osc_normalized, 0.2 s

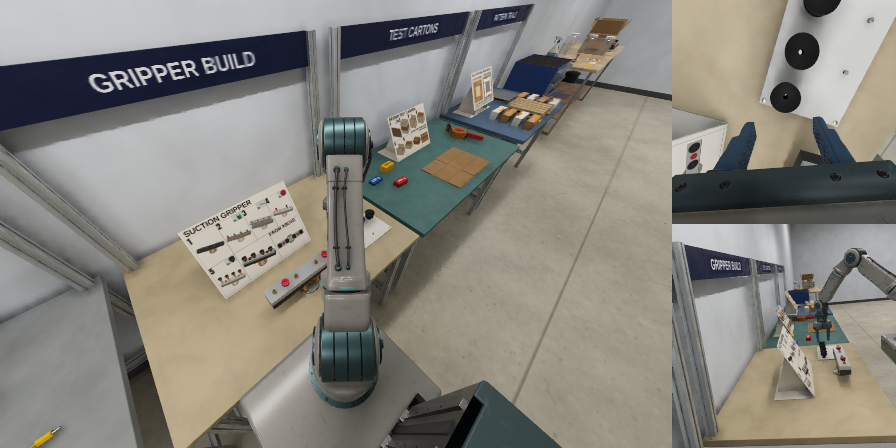R 464 -351 134, 0 0 -100, -92 -40 0, 62. Base. Camera -18 96 826, 51 -46 -73, -67 -74 0

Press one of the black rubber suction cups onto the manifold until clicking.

[0.014, -0.066, -0.193, 0.006, 0.007, 0.029, -0.13, 0.000, 0.000, 0.000]
